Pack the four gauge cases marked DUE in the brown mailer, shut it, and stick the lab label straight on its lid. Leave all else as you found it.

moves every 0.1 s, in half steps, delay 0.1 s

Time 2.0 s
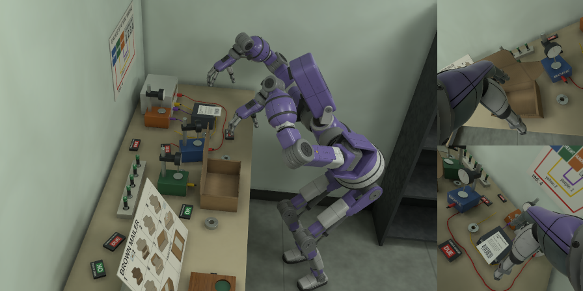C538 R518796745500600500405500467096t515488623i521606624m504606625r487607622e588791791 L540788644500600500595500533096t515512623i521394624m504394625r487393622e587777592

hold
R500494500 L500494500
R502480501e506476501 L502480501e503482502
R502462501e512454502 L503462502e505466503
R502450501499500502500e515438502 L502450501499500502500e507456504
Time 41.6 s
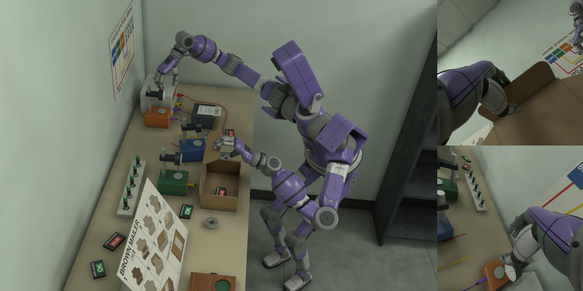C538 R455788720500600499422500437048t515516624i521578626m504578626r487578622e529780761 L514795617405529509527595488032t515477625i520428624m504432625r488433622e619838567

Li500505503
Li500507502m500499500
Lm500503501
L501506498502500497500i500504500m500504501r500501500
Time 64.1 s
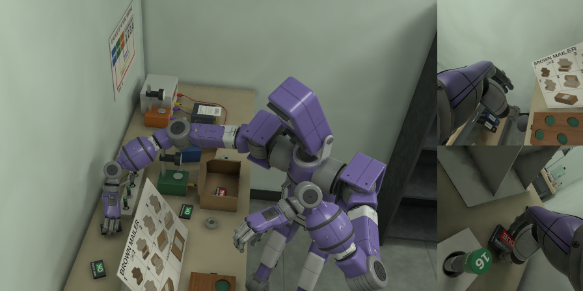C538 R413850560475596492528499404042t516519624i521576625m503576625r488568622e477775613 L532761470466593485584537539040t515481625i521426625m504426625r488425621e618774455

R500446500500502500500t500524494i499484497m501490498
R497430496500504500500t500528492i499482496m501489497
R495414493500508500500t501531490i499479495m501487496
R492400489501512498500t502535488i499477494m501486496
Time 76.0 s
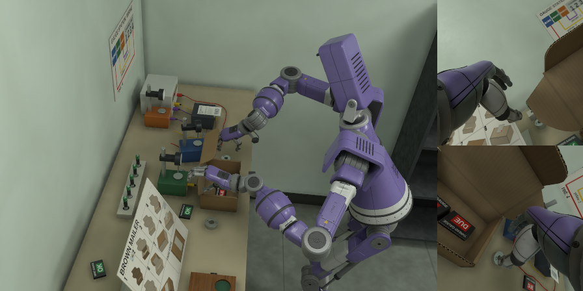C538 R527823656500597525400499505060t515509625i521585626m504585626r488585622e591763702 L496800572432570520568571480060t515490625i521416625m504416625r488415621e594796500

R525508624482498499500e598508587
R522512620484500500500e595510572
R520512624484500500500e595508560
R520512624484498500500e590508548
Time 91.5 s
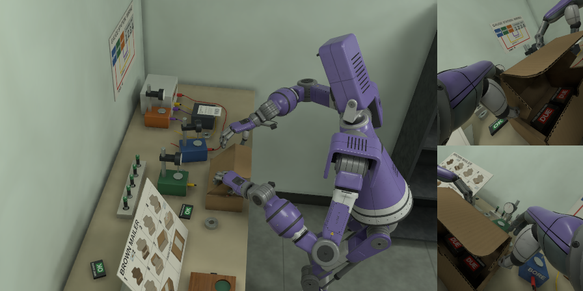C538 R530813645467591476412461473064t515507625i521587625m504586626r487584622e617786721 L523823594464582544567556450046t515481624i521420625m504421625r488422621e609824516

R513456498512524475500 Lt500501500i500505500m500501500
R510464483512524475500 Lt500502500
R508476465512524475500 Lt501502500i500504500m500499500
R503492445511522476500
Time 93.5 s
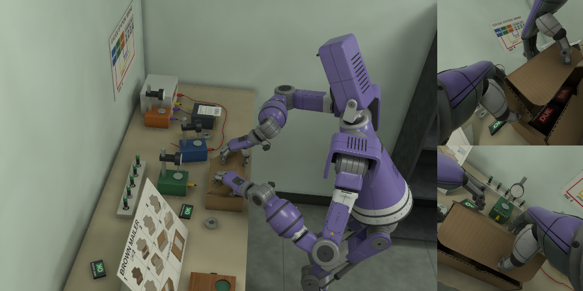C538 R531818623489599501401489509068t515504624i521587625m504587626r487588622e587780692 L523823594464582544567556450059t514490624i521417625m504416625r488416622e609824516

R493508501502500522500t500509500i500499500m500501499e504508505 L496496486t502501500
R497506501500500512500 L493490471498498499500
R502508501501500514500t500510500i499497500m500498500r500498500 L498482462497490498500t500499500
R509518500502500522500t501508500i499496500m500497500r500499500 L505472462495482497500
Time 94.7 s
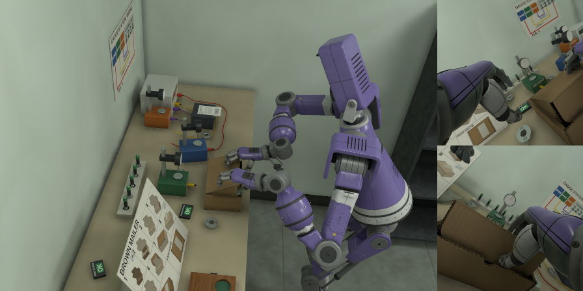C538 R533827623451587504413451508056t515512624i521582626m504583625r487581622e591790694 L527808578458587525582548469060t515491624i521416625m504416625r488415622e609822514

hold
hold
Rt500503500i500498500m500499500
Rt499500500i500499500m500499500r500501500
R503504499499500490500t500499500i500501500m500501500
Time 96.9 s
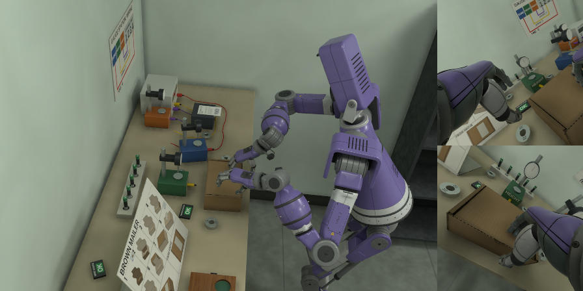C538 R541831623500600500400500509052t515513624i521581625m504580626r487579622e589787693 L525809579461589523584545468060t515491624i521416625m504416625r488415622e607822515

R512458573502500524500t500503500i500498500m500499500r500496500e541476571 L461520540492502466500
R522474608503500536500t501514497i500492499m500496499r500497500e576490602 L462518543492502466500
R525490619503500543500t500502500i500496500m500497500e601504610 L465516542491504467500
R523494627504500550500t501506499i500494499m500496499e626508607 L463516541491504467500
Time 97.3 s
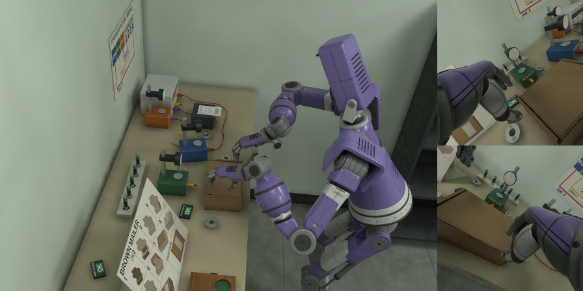C538 R543823639480598502402480509030t515526623i521571625m504572625r487571622e597783706 L518814588485597518591521464060t515491624i521416625m504416625r488415622e588817522

R519496625506500551500t501516495i500489497m500493498e641508595 L461518540491502467500
R514498622505500549500t500498500i500501500m500499500e644502574 L471514532492502477500
R508500624504502546500t499493502m500501501e640494558 L485506515
R504502624504500541500t499489503i500506502e626486541 L496502503499500497500
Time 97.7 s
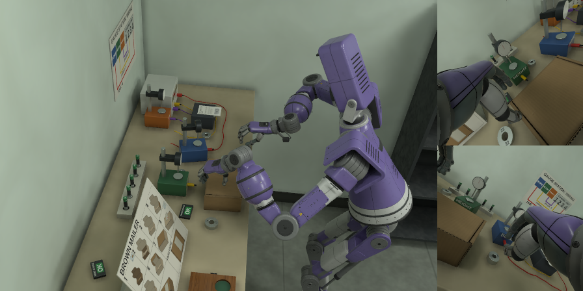C538 R545822666447584505416446508019t515532622i521565624m504567624r487570622e625784726 L512817595505599512592500462060t515491624i521416625m504416625r488415622e574812534

R496500622504500534500e604480526
R490502625502500524500e583478515 L500500500
R484500626502500517500e563474510
R484498626500500512500
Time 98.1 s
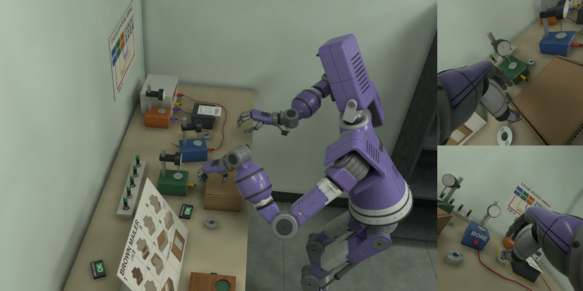C538 R543821689430571507429430507030t515524624i521569626m504569625r487570622e648780732 L512817595506599512593499462060t515491624i521416625m504416625r488415622e573812534

R483494624
R481492624
R477488622501502498500
R477484622
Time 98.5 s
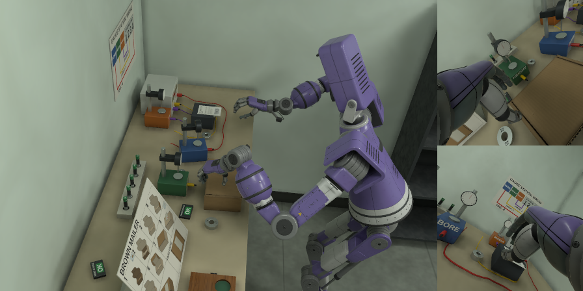C538 R539820715427568506433426506030t515524624i521569626m504569625r487570622e656775733 L512817595505599512593500462060t515491624i521416625m504416625r488415622e573812534

R478484614499500497500
R486490586499500497500
R494496540
R500498509500502500500
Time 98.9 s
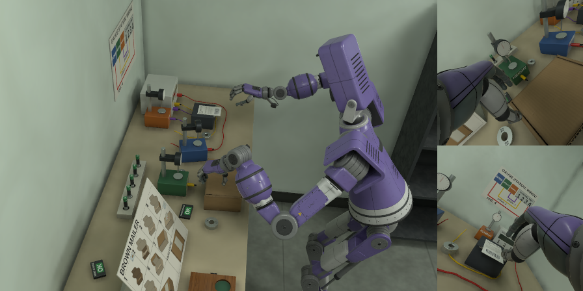C538 R535817739428569507431428506030t515524624i521569626m504569625r487570622e656775733 L512817595505599512593500462060t515491624i521416625m504416625r488415622e573812534

hold
R500500500
hold
hold
hold
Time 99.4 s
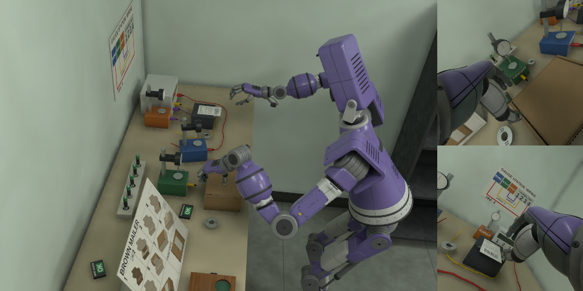C538 R535817740428569507431428507030t515524624i521569626m504569625r487570622e656775733 L512817595505599512593500462060t515491624i521416625m504416625r488415622e573812534

Re504512497
hold
Re506520497
Re506522497
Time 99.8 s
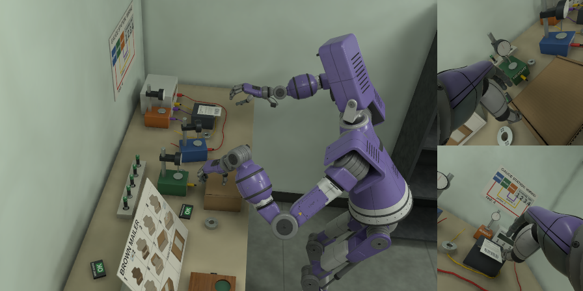C538 R535817740428569507431428507030t515524624i521569626m504569625r487570622e656777733 L512817595505599512593500462060t515491624i521416625m504416625r488415622e573812534

Re507522495
Re507520495
Re506522494
Re503522495
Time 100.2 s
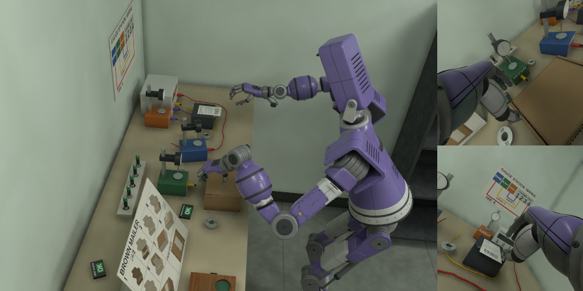C538 R535817740428569507431428507030t515524624i521569626m504569625r487570622e658781732 L512817595505599512593500462060t515491624i521416625m504416625r488415622e573812534

Re503520495
R498502499
R482514499501498507500e492568477
R467532502503498515500e476644441
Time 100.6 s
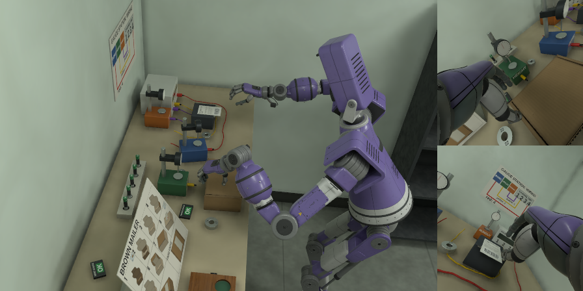C538 R534817740428569507431428506030t515524624i521569626m504569625r487570622e659785731 L512817595505599512593500462060t515491624i521416625m504416625r488415622e573812534

R465554510501500519500e459682401
R464556514503502520500e436664381
R466552508501502519500e423618388
R466544504502502517500
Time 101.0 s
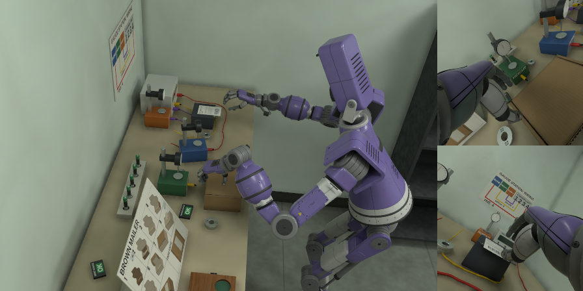C538 R526827741419559507442419505030t515524624i521569626m504569625r487570622e650817713 L512817595505599512593500462060t515491624i521416625m504416625r488415622e573812534

R467532502
R469526501502502505500
R473516503
R475518500500500500500
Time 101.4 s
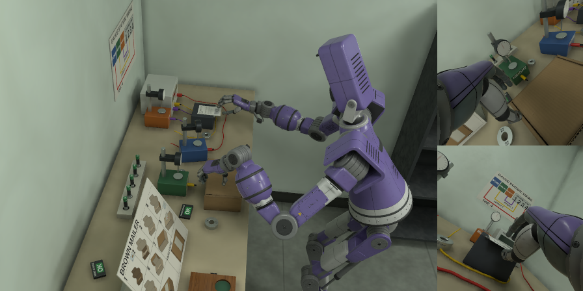C538 R520833742415553508447415505030t515524624i521569626m504569625r487570622e636826700 L512817595505599512593500462060t515491624i521416625m504416625r488415622e573812534

R483508502
R495504502
hold
hold
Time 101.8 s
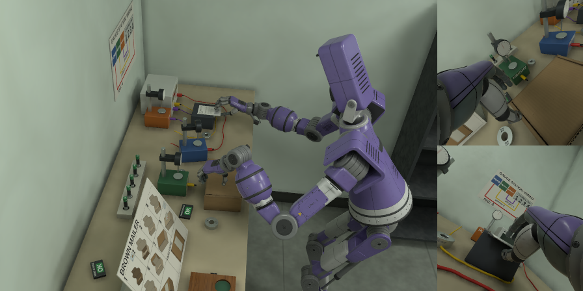C538 R517835742416553508447415505030t515524624i521569626m504569625r487570622e631826698 L512817595505599512593500462060t515491624i521416625m504416625r488415622e573812534

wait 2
Rt500505500i500495500m500496500r500495500
Rm500495500r500494500
Rt500505500i500494500m500495500r500494500
Rt500504500i500494500m500495500r500494500
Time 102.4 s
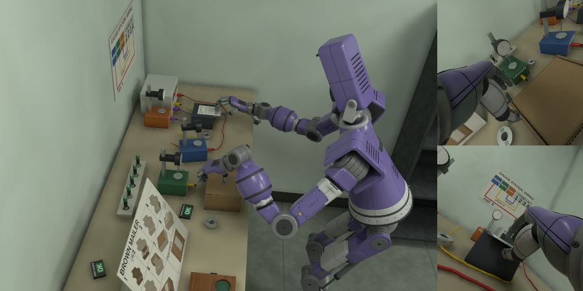C538 R517835742416553508447415505025t515527624i521567626m504567625r487567622e631826698 L512817595505599512593500462060t515491624i521416625m504416625r488415622e573812534

Rt500504500i500494500m500495500r500494500
Rt500504500i500494500m500495500r500494500
Rt500504500i500494500m500495500r500494500
Rt500504500i500494500m500495500r500494500
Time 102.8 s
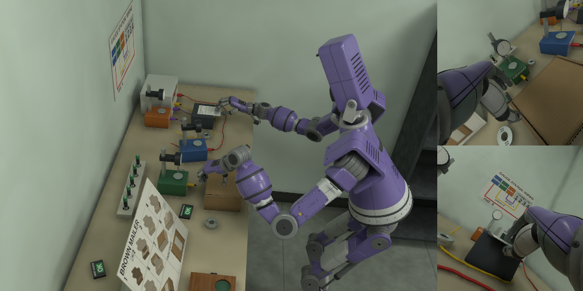C538 R517835742416553508447415505011t515533624i521558626m504560625r487558622e631826698 L512817595505599512593500462060t515491624i521416625m504416625r488415622e573812534

Rt500504500i500494500m500495500r500494500
Rt500504500m500495500
Rt500501500m500499500r500497499
Rt501508497i499494497m500499498r500496499
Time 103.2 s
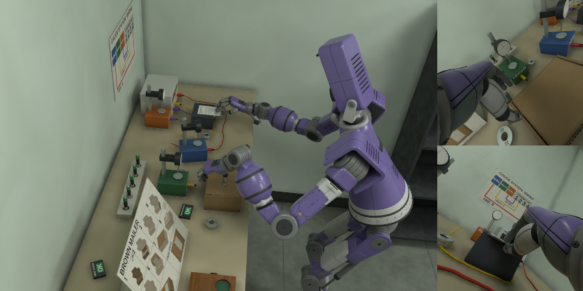C538 R517835742416553508447415505002t515536625i521553626m504554626r487551622e631826698 L512817595505599512593500462060t515491624i521416625m504416625r488415622e573812534

Rt501514495i499491496m500498498
Rt502517493i499489495m500496498r501497499
R500498500r501496498
R497490501t502514495i499489496
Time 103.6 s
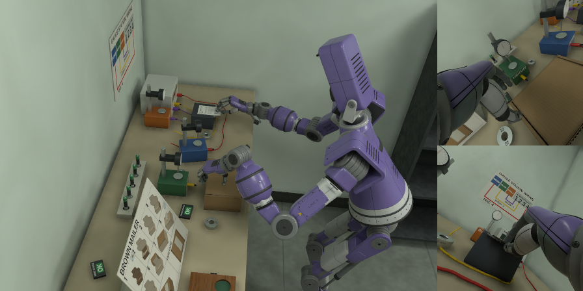C538 R517835742415553508448415504000t515538624i521552626m504553624r487550622e631826698 L512817595505599512593500462060t515491624i521416625m504416625r488415622e573812534

R497480501r501496498
R500468500
R500460500499500502500t501513495r501498499
R497452501500500504500
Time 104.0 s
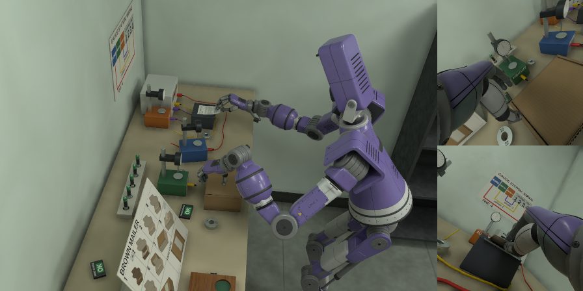C538 R516830742416553508447415504000t515540623i520551626m504552624r488547621e633824701 L512817595506599512593500462060t515491624i521416625m504416625r488415622e573812534

R496448500501500507500
R496448500
R496450500502500505500
R497446501501500507500t501511496m501496498
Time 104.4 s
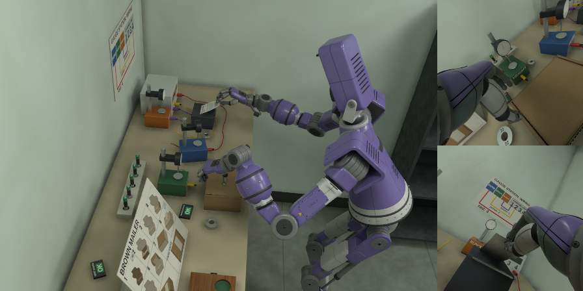C538 R516820742414550508450413505000t515541623i520551626m504552624r488547620e634822705 L512817595505599512593500462060t515491624i521416625m504416625r488415622e573812534

R497454501e500490509
R497474501e498494503
Re498500499
hold
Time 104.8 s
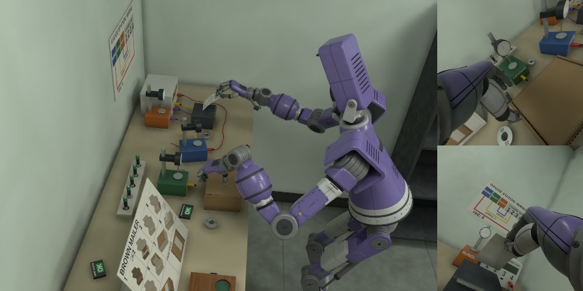C538 R515811742412547508453412504000t515541623i520551626m505552624r488547620e634819707 L512817595505599512593500462060t515491624i521416625m504416625r488415622e573812534

hold
R509498468501500503500 L503498499t500495500i500504500m500504500r500504500
R515496433 L505500498502498501500t500494500i500505500m500505500r500505500
R522492404503500504500 Li500505500m500505500r500505500
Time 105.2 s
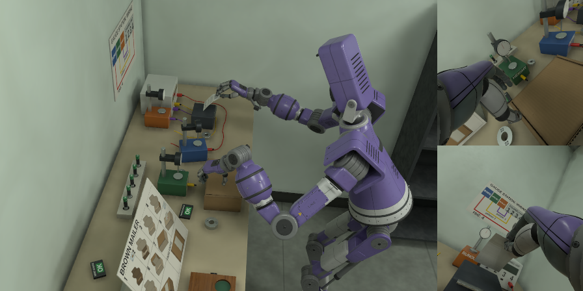C538 R515811740412547508454412504000t515541623i520551626m505552624r488547620e636820707 L512817595505599512593500462058t515490624i521417626m504416625r488416622e573812534

R524486387503498506500 L503500499t500496500i500505500m500505500r500505500
R523488378503496506500e547462543 Lt500496500i500505500m500505500r500505500
R522488379502498505500e526468531 Li500505500m500505500r500506500
R521488377502498505500e507482516 Lt500496500i500506500m500505500r500506500
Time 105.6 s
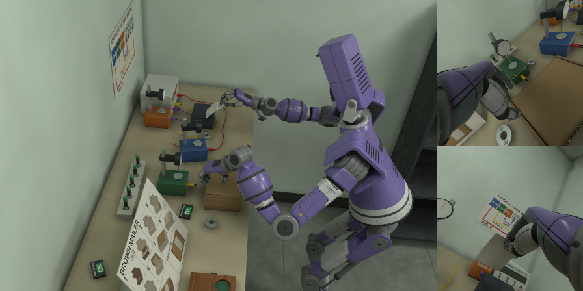C538 R520808717410543509457410502000t515541623i520551626m505552624r488547620e648815714 L513817595505599513593500463045t515484624i521424626m504423625r488423622e574813534

R519486373503498504500 Li500506500m500505500r500506500
R516486374 Lt500496500i500506500m500505500r500506500
R515488375502498501500 Lt500496500i500506500m500505500r500506500
R513494379503496499500e467526472 Lt500496500i500506500m500505500r500506500
